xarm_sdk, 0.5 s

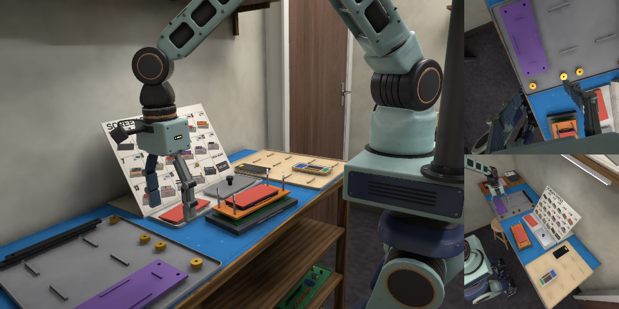R 367 400 142, 0 -1 -100, 100 -8 0, 102. Base. Camera -134 818 430, 60 -75 -28, -79 -61 -5
arm.set_servo_cartesian([367.4, 400.2, 141.7, 180.0, 0.7, 85.6])
arm.set_gripper_position(631)
base.move(0.0, 0.0, 0.0)

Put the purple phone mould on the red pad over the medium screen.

arm.set_servo_cartesian([365.1, 515.4, 110.6, 179.9, 0.0, 87.1])
